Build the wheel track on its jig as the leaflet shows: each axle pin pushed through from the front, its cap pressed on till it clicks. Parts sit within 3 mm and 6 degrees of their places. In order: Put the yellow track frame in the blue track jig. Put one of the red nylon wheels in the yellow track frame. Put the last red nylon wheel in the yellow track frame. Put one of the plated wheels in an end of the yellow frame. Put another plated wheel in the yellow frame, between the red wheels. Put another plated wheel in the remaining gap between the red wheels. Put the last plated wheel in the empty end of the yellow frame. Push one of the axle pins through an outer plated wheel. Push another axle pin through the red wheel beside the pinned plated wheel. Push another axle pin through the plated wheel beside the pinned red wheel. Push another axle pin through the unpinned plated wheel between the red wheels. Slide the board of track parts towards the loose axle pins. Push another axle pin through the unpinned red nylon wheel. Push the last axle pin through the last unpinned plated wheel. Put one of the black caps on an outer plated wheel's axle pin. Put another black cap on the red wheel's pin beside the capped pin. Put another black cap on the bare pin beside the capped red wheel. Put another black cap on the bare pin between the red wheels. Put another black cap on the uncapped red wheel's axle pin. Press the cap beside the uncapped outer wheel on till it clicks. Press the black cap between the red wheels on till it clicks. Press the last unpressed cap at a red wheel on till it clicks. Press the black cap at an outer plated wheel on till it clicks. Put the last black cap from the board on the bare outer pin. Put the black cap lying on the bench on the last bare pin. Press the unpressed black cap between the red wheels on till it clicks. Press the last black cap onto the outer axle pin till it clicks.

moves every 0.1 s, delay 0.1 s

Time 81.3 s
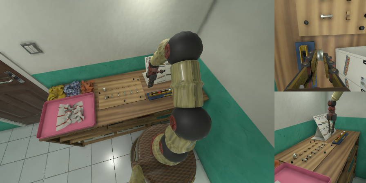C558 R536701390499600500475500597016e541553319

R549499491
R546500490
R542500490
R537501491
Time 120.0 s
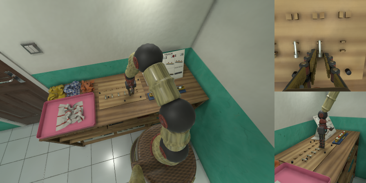C558 R486723381500600500597500526014e512568326

hold
hold
hold
hold
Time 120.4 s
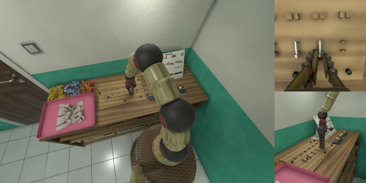C558 R486723381499600500597501526012e512568327

hold
R501496500
R501493500
R501486500
R502479499
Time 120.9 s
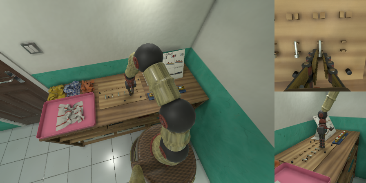C558 R486721381500600499597500526012e512566325

R504475497
R507477496
R515481493
R526487489
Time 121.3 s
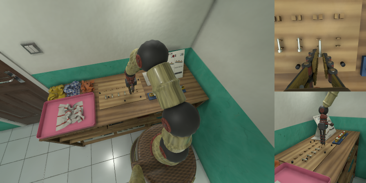C558 R489712380499600500597501526012e516560321

R536492483
R542496480
R545498479
R545499480
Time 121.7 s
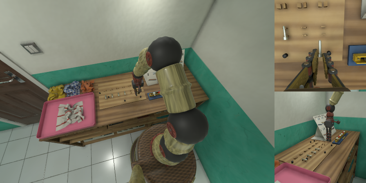C558 R506710372499600500597501526012e525554315

R545499479
R545498480
R545498480
R545499481
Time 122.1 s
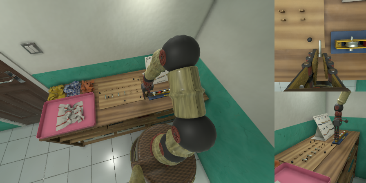C558 R525710364499600500597501526012e534551311

R545501487
R544504494
R540508500
R536510505
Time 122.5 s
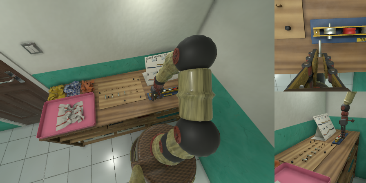C558 R543712361498600500597502526012e543551311

R532509507
R528508507
R524506506
R520505505
